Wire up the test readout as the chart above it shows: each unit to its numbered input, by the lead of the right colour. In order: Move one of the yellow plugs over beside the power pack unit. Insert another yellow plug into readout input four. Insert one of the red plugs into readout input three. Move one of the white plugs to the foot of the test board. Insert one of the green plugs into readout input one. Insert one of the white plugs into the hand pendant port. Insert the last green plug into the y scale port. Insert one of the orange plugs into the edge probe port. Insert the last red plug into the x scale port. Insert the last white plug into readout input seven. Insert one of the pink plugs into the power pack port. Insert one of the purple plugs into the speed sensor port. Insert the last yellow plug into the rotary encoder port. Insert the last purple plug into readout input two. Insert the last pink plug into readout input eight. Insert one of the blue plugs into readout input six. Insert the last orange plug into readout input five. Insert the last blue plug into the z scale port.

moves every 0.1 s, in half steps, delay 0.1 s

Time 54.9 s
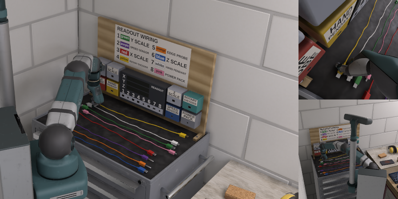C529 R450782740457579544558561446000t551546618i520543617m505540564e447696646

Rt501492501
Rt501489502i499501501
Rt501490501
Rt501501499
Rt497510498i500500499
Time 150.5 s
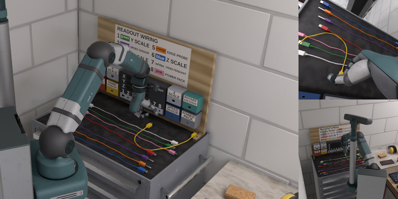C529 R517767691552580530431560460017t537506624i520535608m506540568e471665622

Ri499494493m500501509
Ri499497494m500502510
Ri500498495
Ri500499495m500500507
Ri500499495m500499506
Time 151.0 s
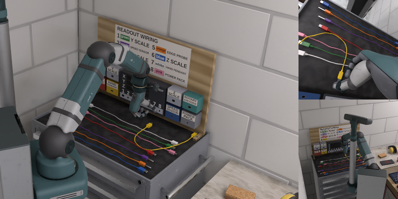C529 R517767691552580530431560460017t525503625i519530599m506541581e471665622

Ri500499495m500499505
Ri500499495m500499505
Ri500499495m500499505
Ri500500495m500499505
Ri500500495m500499505
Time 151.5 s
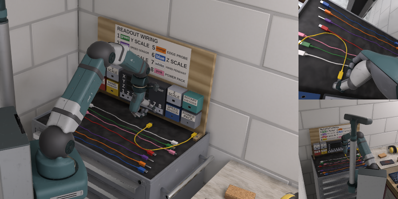C529 R517767691552580530431560460016t525503625i519529591m506539589e471665622

Ri500500495m500499505
Ri500501495m500500505
Ri500501495m500500505
Ri500501495m500500505
Ri500501495m500500505
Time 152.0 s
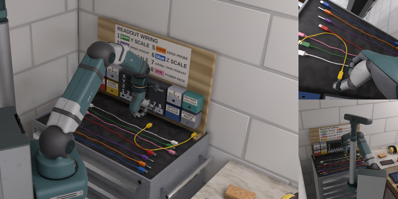C529 R517767691552580530431560460016t525503625i519530583m506539598e471665622

Ri500501495m500501505
Ri500502496m499501505
Ri500502496m499501505
Ri500502496m500501505
Ri501502496m500501505
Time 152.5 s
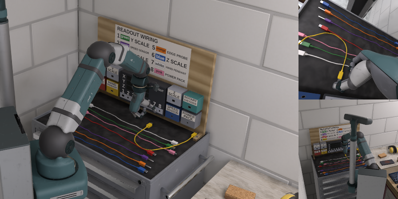C529 R517767691552580530431560460019t525503625i519533575m505540607e471665622

Ri501502496m500502505
Ri501502496m500502505
Ri500502497m500502505
Ri500503497m500501503
Ri500503496
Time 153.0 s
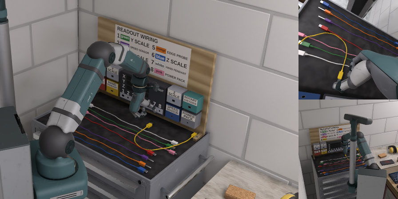C529 R517767691552580530431560460022t525503625i520537569m505543614e471665622

Ri500503497
Ri500503497
Ri501503497
Rt500499500
hold
Rt501500500
Rt500501500
Rt500498500
hold
Rt500500499
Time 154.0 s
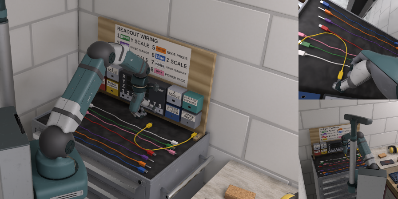C529 R517767691552580530431560460026t525501624i521542564m505543614e471665622

Rt500500499
Rt500498500
Rt500499500
Rt501498500i499497503m500494492
Rt507501500i500498505m500489489
Rt508499499i500498505m500489488
Ri500498505m500491488
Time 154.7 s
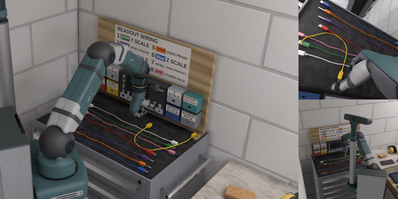C529 R517767691552580530431560460022t531499624i521539568m505533604e471665622

Rt507499499i500498504m500493489
Rt507498499i500498504m500495490
Rt506499499i500498504m500498492
Rt506502499i500498504m500500494
Rt505504499i500498504m500501495
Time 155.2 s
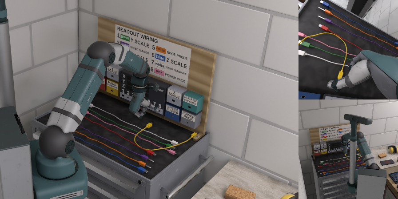C529 R517767691552580530431560460017t541499622i521535576m505526587e471665622

Ri500498504m500501495
Rt502499500i500498504m500501495
Rt501499500i499499504m500501495
Rt500501500i499499505m500502495
Rt500503500i500499505m500502496
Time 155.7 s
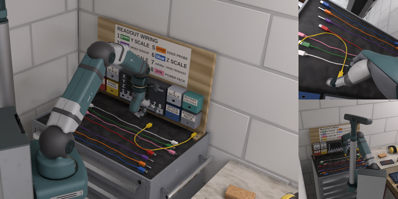C529 R517767691552580530431560460015t544501622i520533582m505528580e471665622

Rt500504500i500499505m500502496
Ri500499505m500502496
Ri500500505m500502496
Rt500499500i500500505m500503496
Rt500499500i500500505m500503496
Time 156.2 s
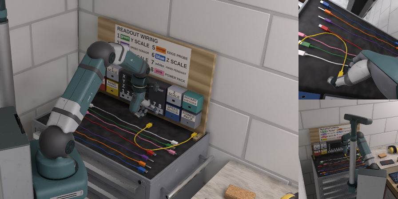C529 R517767691552580530431560460013t544504622i520532591m505532573e471665622

Rt500501500i500500505m500503496
Ri500500505m500503496
Ri500501505m500503496
Ri500501505m500503497
Ri500501505m500503497
Ri500501505m500503497
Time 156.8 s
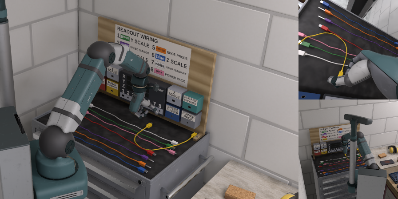C529 R517767691552580530431560460015t544505622i520533600m505537566e471665622

Ri500502505
Ri500502505
Ri500502505
Ri500502505
Ri500503505
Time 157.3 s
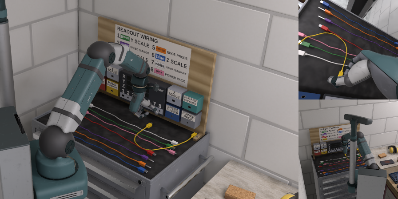C529 R517767691552580530431560460017t544505622i520536608m505540564e471665622

Ri500503505
hold
hold
hold
hold
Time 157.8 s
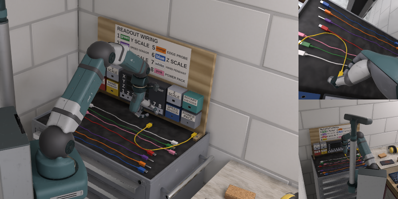C529 R517767691552580530431560460019t544505622i520539614m505540564e471665622

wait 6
Rt487488502
Rt479489503
Rt480492502
Rt482499500
hold
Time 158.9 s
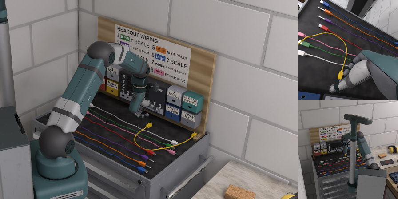C529 R517767691552580530431560460030t524495625i520539614m505540564e471665622

hold
hold
hold
hold
R498500500504506499500
R496502501509514495500
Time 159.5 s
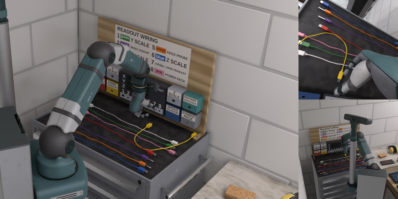C529 R517767691553579530430561462029t515495624i520539614m505540564e470665622

R492504501513520494500
R490506501517526494500
R490506503519530494500
R491506505519530494500
R493508505521530497500
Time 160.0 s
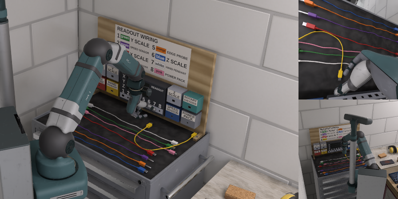C529 R515768692564572527428568490029t515495624i520539614m505540564e468661619

R493508505521530497500
R493508505520528498500
R495508507520528498500
R497508508522528501500
R497508508522528501500
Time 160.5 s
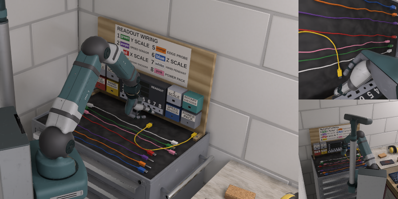C529 R514770694572566522430568523029t515495624i520539614m505540564e466659618

R497508508522528503500
R497508508522526503500
R497508506524526503500
R499508506524526505500
R501508508524526505500
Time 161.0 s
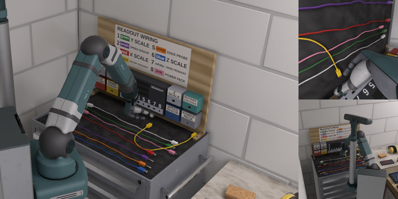C529 R514772695575565516439556557029t515495624i520539614m505540564e466658617

R501508508523526507500
R501508506525526507500
R501508506525524507500
R505510511525524507500
R508512515525524509500
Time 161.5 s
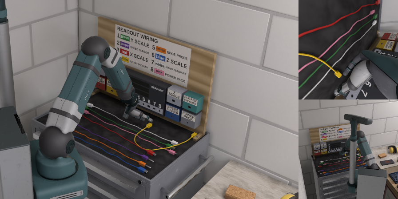C529 R515775697573567514451538579029t515495624i520539614m505540564e467660618

R512512516525524509500
R514512516525522509500
R510510513521516509500
R507508511513512506500
R503504506508506503500
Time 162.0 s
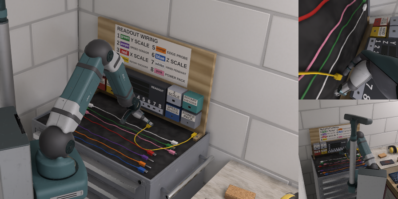C529 R518778701570570514464517592029t515495624i520539614m505540564e469663621

hold
hold
hold
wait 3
R502504500
R504510502
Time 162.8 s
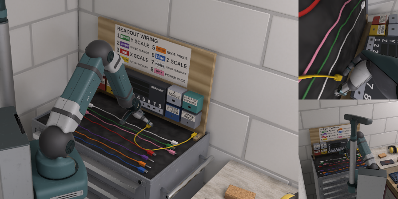C529 R518778702570570514465516592029t515495624i520539614m505540564e469664621

R504512502
R502510502
R502508500
R502508498
R502506498
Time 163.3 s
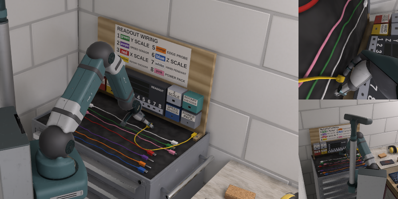C529 R519781702570570514465516592029t515495624i520539614m505540564e470666623

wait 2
Rt500506500
Rt498515502
Rt498515501
Rt499515501
Rt501511500
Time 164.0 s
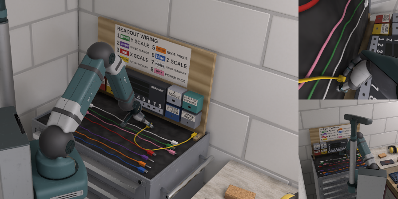C529 R519781702570570514465516592014t513511626i520539614m505540564e470666623

Rt501511499
Rt502511499i500500499
Rt502513499
Rt502514498
Rt502514498i501495496
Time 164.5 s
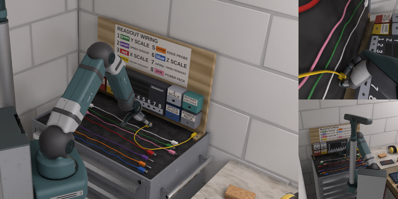C529 R519781702570570514465516592009t514518626i519543616m505540564e470666623

R500502500t502514498
Rt502514498i501494496
hold
hold
hold
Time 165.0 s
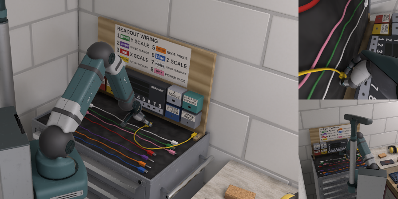C529 R519781702570570514465516592007t515520625i520544616m505540564e470666623

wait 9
R500494500
R500486500
R498480500
R496476498
R494474499
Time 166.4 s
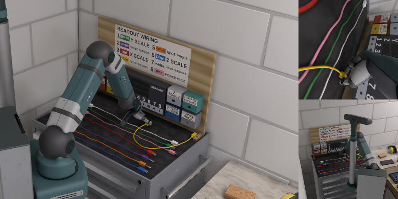C529 R518777702570570514465516592007t515520625i520545616m505540564e469663621

R494476499
hold
R498496498
hold
hold
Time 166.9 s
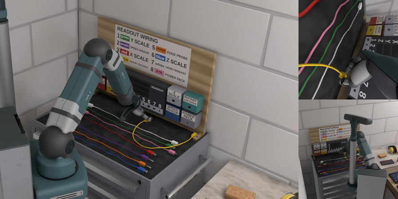C529 R517774701570570514465516592007t515520625i520545616m505540564e468661619

hold
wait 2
Rt500501499i500494496
Rt500500499
hold
Rt501503500i498495496
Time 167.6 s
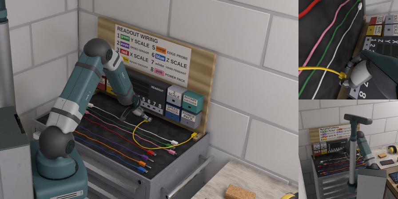C529 R517774701570570514465516592008t514518625i521542614m505540564e468661619

Rt501506500i497495496
Rt501505501
hold
hold
hold
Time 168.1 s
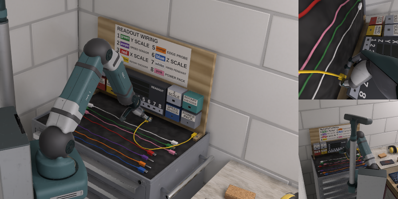C529 R517774701570570514465516592008t513517626i521540613m505540564e468661619

hold
hold
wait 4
R489488509502498500500
R475478519504498502500
R460470531505496505500
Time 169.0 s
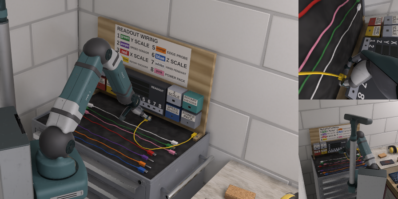C529 R514771704569571516464514592008t513517626i521540613m505540564e467660619

R448468542505496507500
R445472554505494507500
R450478560507496507500
R461488554505496507500
R475492541503498504500
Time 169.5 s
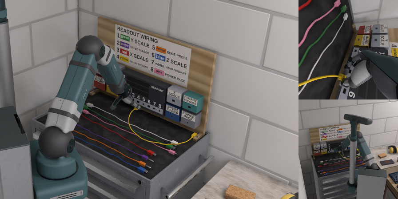C529 R502766718564574522459508591008t513517626i521540613m505540564e461660622

R487496523
hold
hold
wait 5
R500500502
hold
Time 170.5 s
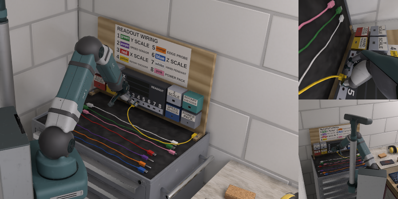C529 R501765720563574523459507591008t513517626i521540613m505540564e460661623

R500500502
R502500502
R503500504
hold
R502500502
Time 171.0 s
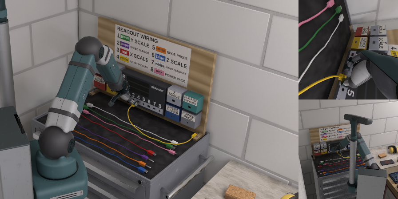C529 R501765721563574523459507591008t513517626i521540613m505540564e461662623

R504500502
R503500504
R503500504
hold
R502498502
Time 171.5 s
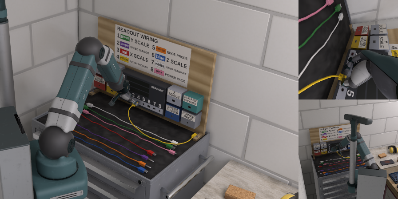C529 R502765722563574523459507591008t513517626i520540613m505540564e461662624

hold
hold
hold
hold
R502500502
R501500504
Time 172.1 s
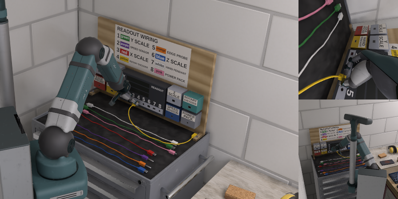C529 R502765722563574523459507591008t514517626i520540613m505540564e461663624

R501502504
R501500504
R503500504t501505499i499498499
R503500504i499497499
R503500506
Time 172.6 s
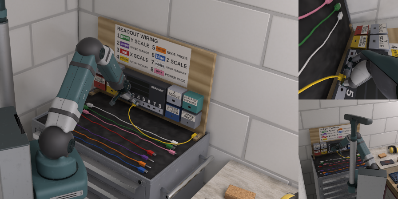C529 R502765723563574523459507591009t514516626i520539612m505540564e461663624

Rt501508498
Rt500511498i499496497
Rt500515498i499495496
hold
hold
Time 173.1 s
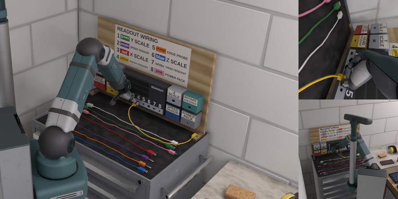C529 R502765723563574523459507591008t515517625i520540613m505540564e461663624

hold
R500502496
R497502492
R490502485
R486506480
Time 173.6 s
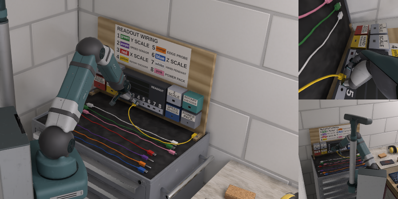C529 R502765722563574523459507591006t512519625i520541614m505540564e461662623

R488512480500498500500
R492518487
R495524493
R497524494
R497524494
